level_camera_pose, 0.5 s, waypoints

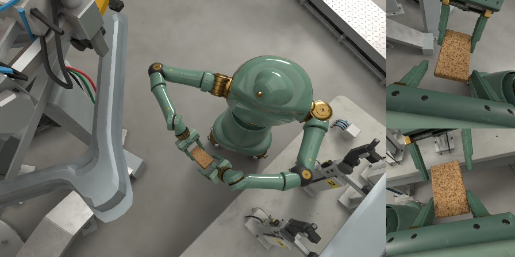R 30 1177 317, 51 69 -51, -70 -1 -71, 61. L 79 1175 266, -53 68 50, 69 0 72, 90. Camera 1411, 1 93 36, 100 -1 0
R507794329551569449430499429061 L520794316447568550569500572090

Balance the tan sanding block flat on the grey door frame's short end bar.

R496778333537575445417499444051 L527784307451573548570501572090
